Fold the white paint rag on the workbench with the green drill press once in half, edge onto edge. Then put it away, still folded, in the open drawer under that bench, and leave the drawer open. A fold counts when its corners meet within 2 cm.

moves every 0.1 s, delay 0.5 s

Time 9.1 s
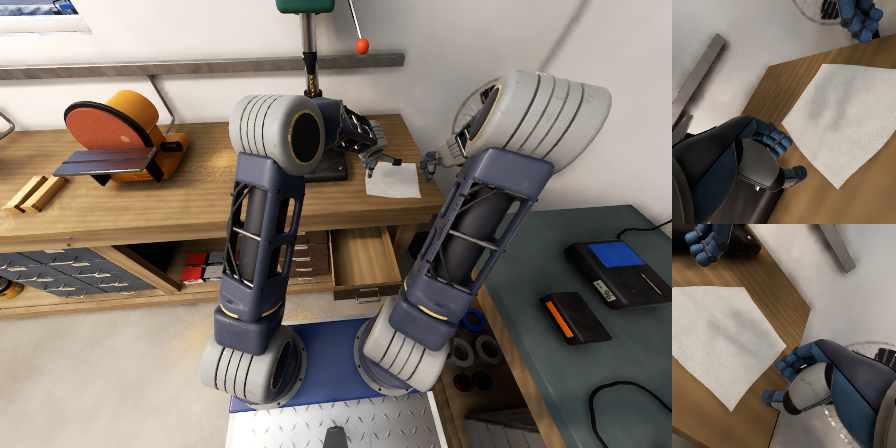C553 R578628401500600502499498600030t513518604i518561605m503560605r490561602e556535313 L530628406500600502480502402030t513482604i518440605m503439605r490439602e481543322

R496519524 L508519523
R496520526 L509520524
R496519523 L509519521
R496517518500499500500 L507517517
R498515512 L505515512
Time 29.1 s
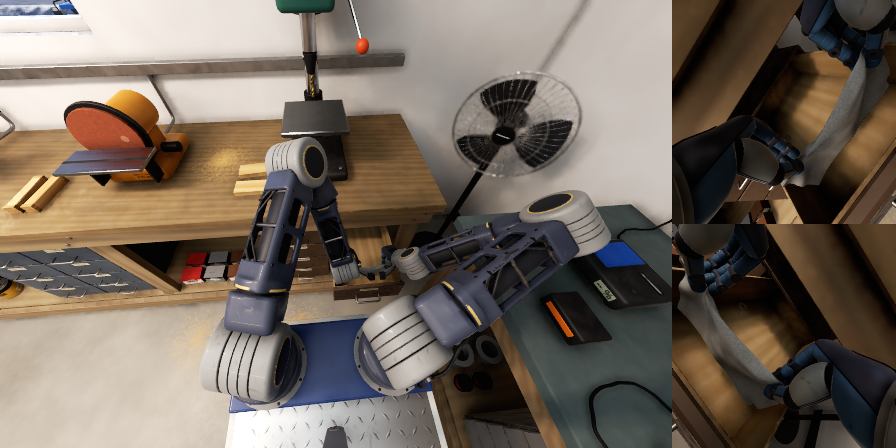C553 R548697350500600500475500597000t513525604i518537604m504537605r489538602e607589315 L512697347500600500494500400000t513474604i518461604m503463605r489462602e477582349

R498515522 L497515522
R498515521 L497514521
R498514521 L498514520
R498514520 L498515519
R498512517 L498513518
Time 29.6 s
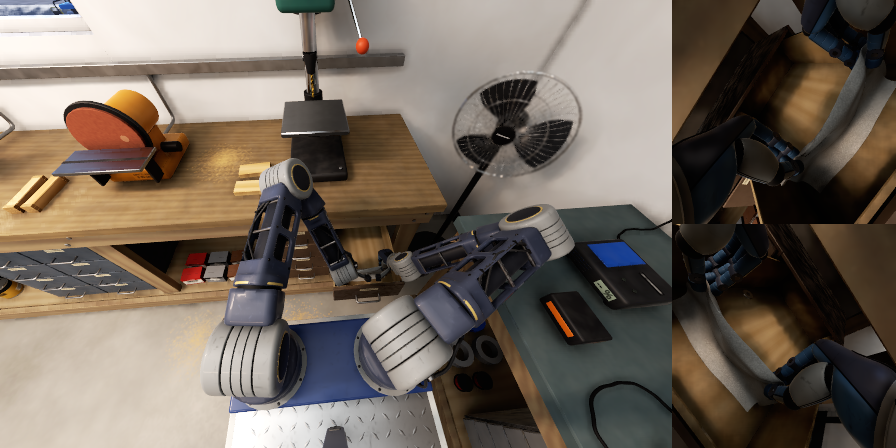C553 R547710358500600499475501597000t513525604i518537604m504537605r489538602e605600322 L511710355500600500494500400000t513474604i518461604m503463605r489462602e469596353

R498509514 L499510514
R499505508 L499504507
L499500502
R500499499501501500500
hold
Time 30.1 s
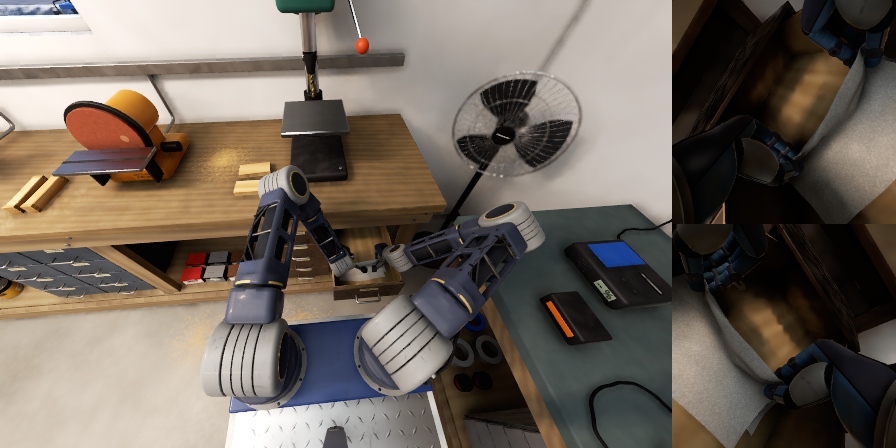C553 R546718370500600499475501597000t513525604i518537604m504537605r489538602e600607329 L510718367500600500494500400000t513474604i518461604m503463605r489462602e467602354

hold
R500498499
Rt500507498i500501500m499504500r499506501 L500498499t500493498i499500499m500496500r500495501
R500497499t500499499i500513502m499513501r499512501 L500497499t500501500i500489502m500487501r499487501
R499495499t500493500i500520502m499521501r499518501 L500495499t499507500i500480501m500479501r499480500
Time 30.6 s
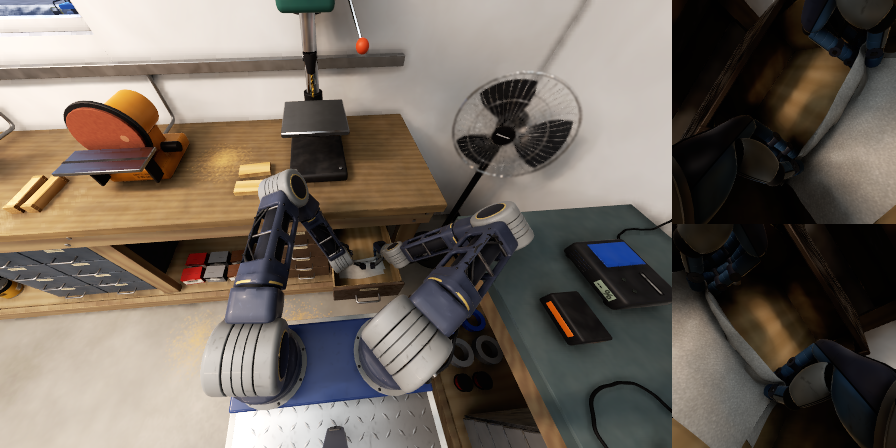C553 R545720373500600500476500597000t513525604i518537604m504537605r489538602e599608330 L509720370500600500494500400000t513474604i518461604m503463605r489462602e467603354

R500490498t500491501i500522501m500517501r500516500 L500490498t499510500m501484500r500485500e502489499
R500483496i500514500m500512500r501511499 L500483496t500508500i500487499m500488500r501493499
R501477494r501507499e502479495 L500477494t500503500i500494500r501494499
R502473491499500500500t500499500m500503500e502474493 L499473491499500500500i500498500m500497500
R503469487497499499500e499465493 L499469487497500500500
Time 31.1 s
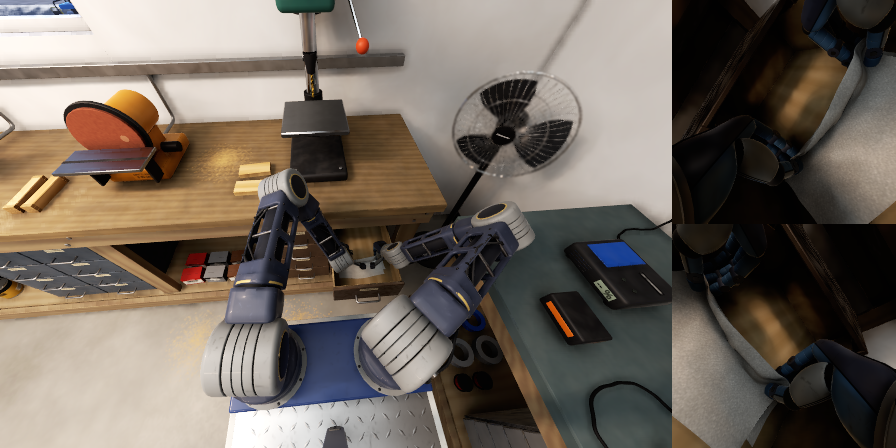C553 R545719373500600500476500597010t513525604i518546606m503548605r488549603e599607330 L509719370500600500494500400011t513475604i518452606m503451605r488450603e467602354

R504467484495499499500m500501500 L498467484496500500500r500499500
R505467484495500500500 L497467483495500500500
R505469484495500500500 L497469483495500499500
R504474486496500500500 L498474485496500499500
R503479489497500500500 L498480489497500500500e500476490
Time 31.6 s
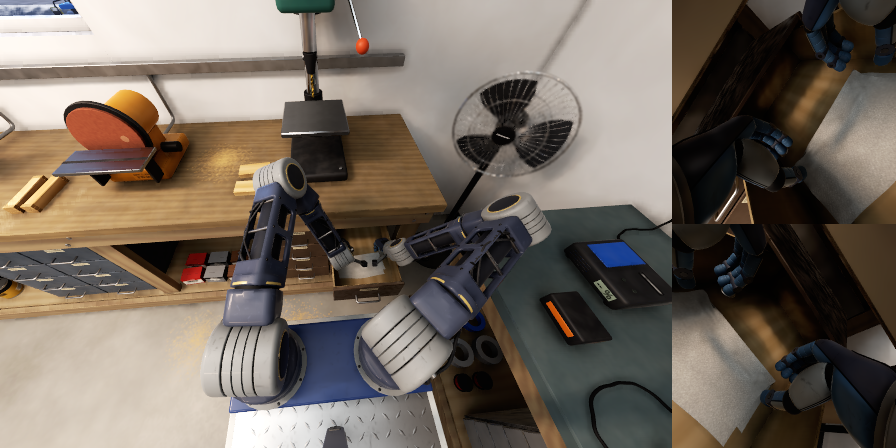C553 R546707369500600498475502597030t513518605i518560606m503560606r489561602e600594327 L509707366500600498494498400030t512482604i518439605m503440605r489439602e466589352

R502488494 L499488494
L500495497499500500500
hold
hold
R497513503
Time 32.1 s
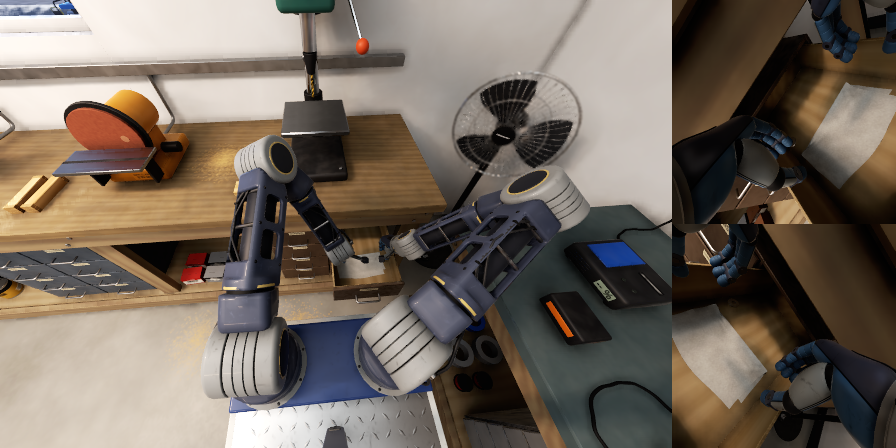C553 R549692361501600490475510596030t513518605i518560606m503561605r489561602e596574322 L508692358501600491494491401030t512482604i518439605m503440605r489439602e464573346

R495528506e505534515
R493535508501500500500e506542516
R494534508e504540514
R495531507
R497527506501500499500
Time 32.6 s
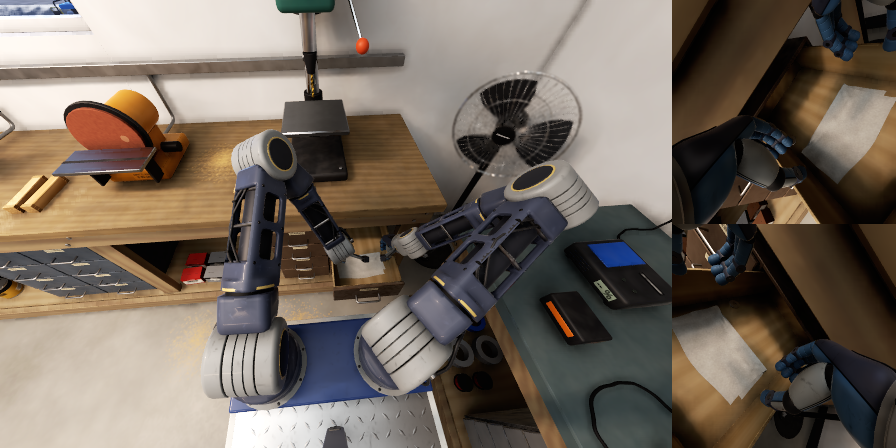C553 R549693362501599490475510596030t513518605i518560606m503561605r489561602e596575323 L508691357501599490494490401030t512482604i518439605m503440605r489439602e464572346

R498525505
R498523505
R499521504
R499518504
R499511505
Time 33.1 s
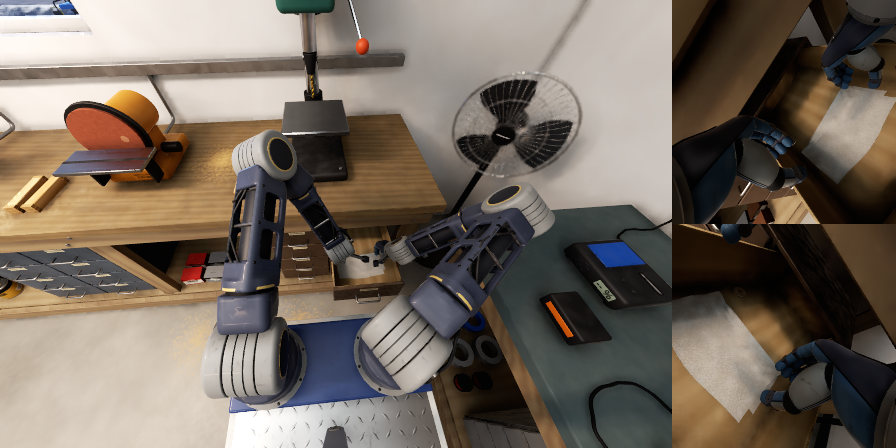C553 R546712366501600491475509596030t513518605i518560606m503561605r489561602e597595330 L508691357501599490494490401030t512482604i518439605m503440605r489439602e464572346

R499504507e500506501
R499500510e498504502
R499499511e495500505
R499498511e495498505
R499498510e495497505
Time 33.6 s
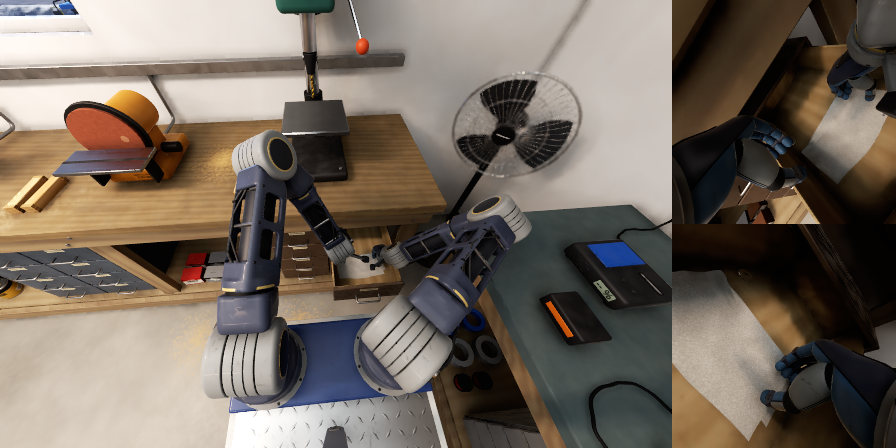C553 R545722369501600491475509596030t513518605i518560606m503561605r489561602e596606333 L508691357501599490494490401030t512482604i518439605m503440605r489439602e464572346

R499496508e496494504
R499491503e496491503
R500485497
R501479493
R502475489
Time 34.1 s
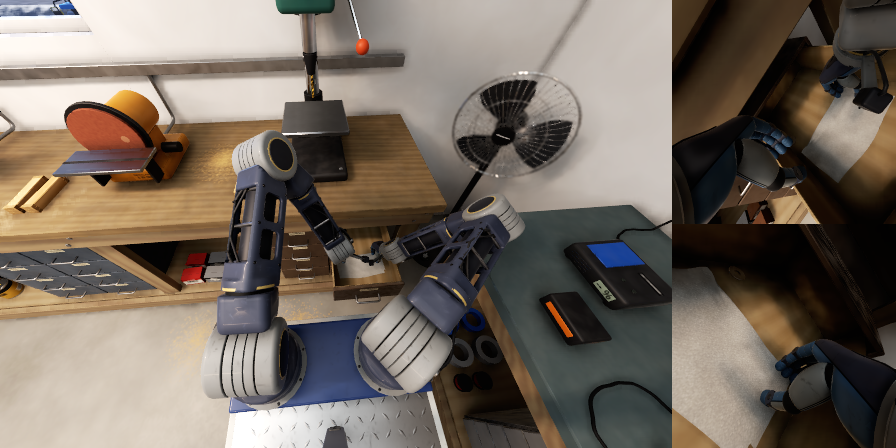C553 R545723375501600491475509596030t513518605i518560606m503561605r489561602e594606335 L508692357501599490494490401030t512482604i518439605m503440605r489439602e464572346

R503472486
R504469484
R505466482499500500500e505467483
R505467481e504467482
R506470482499500500500
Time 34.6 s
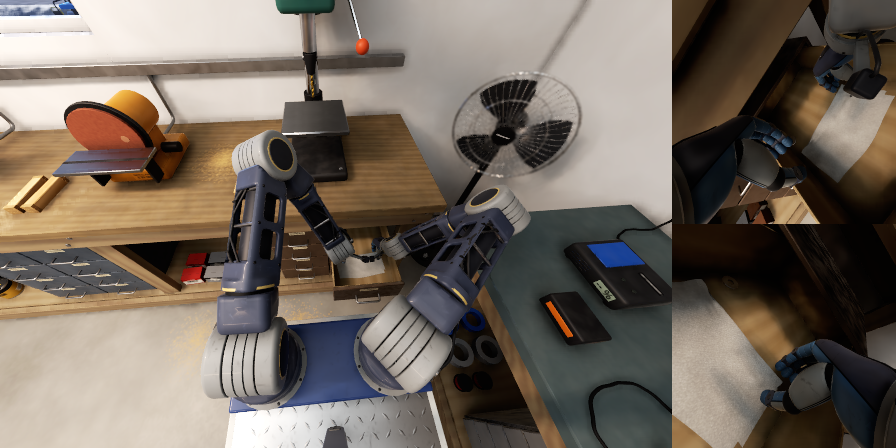C553 R545714373501600491475509596030t513518605i518560606m503561605r489561602e594597334 L508691357501599490494490401030t512482604i518439605m503440605r489439602e464572346

R505474485
R503479488
R502488493
R500495497
hold
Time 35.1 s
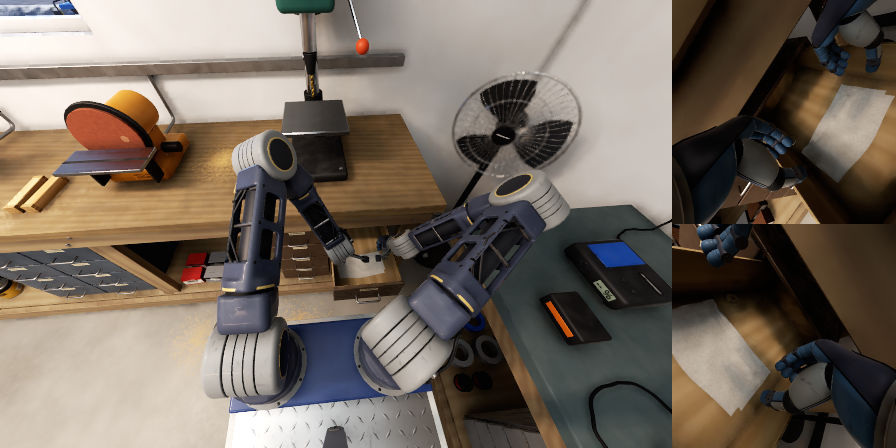C553 R548697364501600490475510596030t513518605i518560606m503561605r489561602e596579326 L508691357501599490494490401030t512482604i518439605m503440605r489439602e464572346

hold
hold
hold
hold
hold
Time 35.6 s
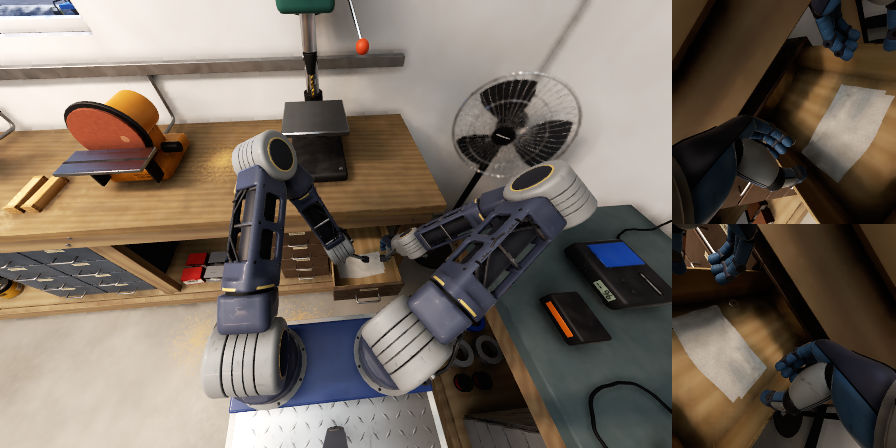C553 R549691361501599490475510596030t513518605i518560606m503561605r489561602e595573322 L508691357501599490494490401030t512482604i518439605m503440605r489439602e464572346

hold
hold
hold
hold
hold
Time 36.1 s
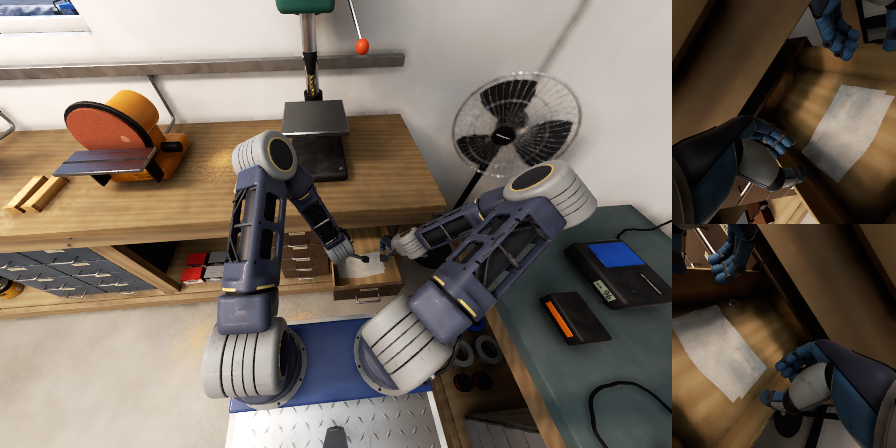C553 R549691361501599490475510596030t513518605i518560606m503561605r489561602e595573322 L508691357501599490494490401030t512482604i518439605m503440605r489439602e464572346

hold
hold
hold
hold
hold
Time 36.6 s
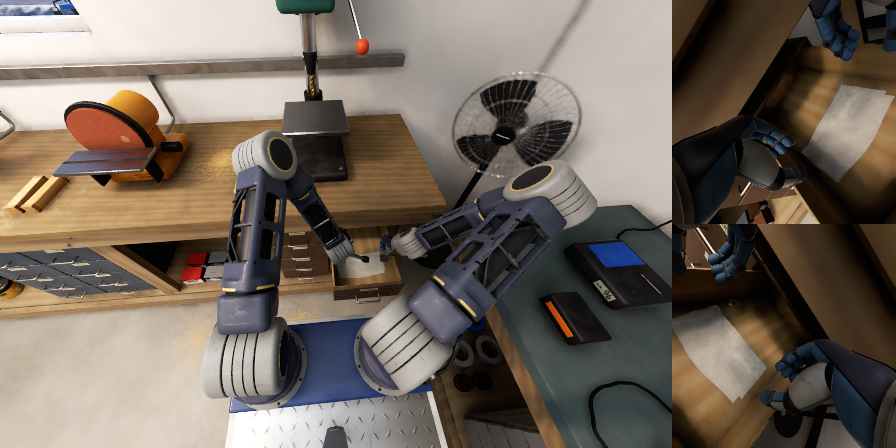C553 R549691361501599490475510596030t513518605i518560606m503561605r489561602e595573322 L508691357501599490494490401030t512482604i518439605m503440605r489439602e464572346

done
